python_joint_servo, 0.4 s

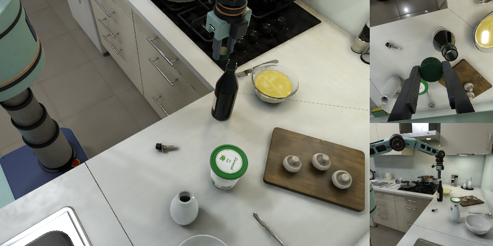R joints 60 66 23 45 -22 72 -132, 497 -586 268, 0 0 -100, 100 -2 0, 30. Torso joints 380. Camera 95 -973 794, 34 44 -83, 82 -58 3
arm.servo_j([1.043, 1.148, 0.397, 0.788, -0.377, 1.256, -2.306])
arm.gripper.move(0.030)
torso.move(0.380)

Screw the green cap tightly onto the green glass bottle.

arm.servo_j([0.965, 1.253, 0.397, 0.530, -0.381, 1.393, -2.347])
arm.gripper.move(0.000)
